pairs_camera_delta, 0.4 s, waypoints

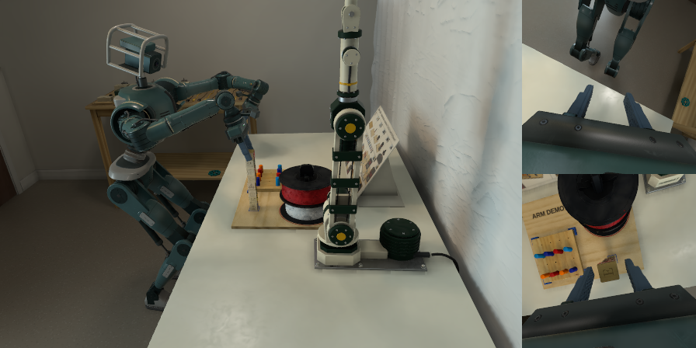R -40 -72 1411, 39 85 36, -12 43 -89, 56. L -107 -251 1986, -51 81 29, -16 -42 89, 56. Base. Camera 786, -6 -90 -44

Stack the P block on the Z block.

R: position x=-7 y=-41 z=-21 rotation rx=+0.0 ry=+0.0 rz=+0.1 | base forward=+0 left=+0 turn_left=+0.0
